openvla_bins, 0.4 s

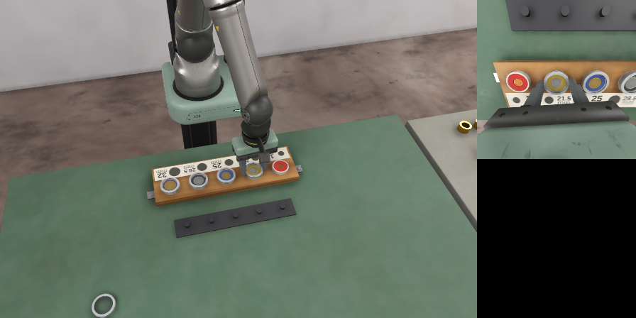R 42 25 1119, 0 64 77, -95 23 -20, 50. Base. Camera 919, 0 -64 -77

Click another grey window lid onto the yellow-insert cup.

128 131 131 128 128 128 94 128 128 128
